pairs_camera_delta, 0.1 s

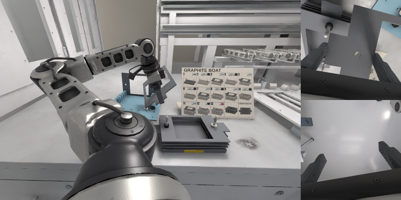R 244 490 -423, 0 88 47, -23 -45 86, 110. L 42 -24 548, 31 78 54, -9 -55 83, 92. Base. Head 77 28. Camera 1259, 0 -88 -47

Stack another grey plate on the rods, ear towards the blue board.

R: position x=+0 y=+0 z=+0 | L: position x=-12 y=+11 z=-13 rotation rx=+2.0 ry=+7.1 rz=+11.1 grip=-10 | base forward=+0 left=+0 turn_left=+0.0 | head pan=-0.1 tilt=+0.0
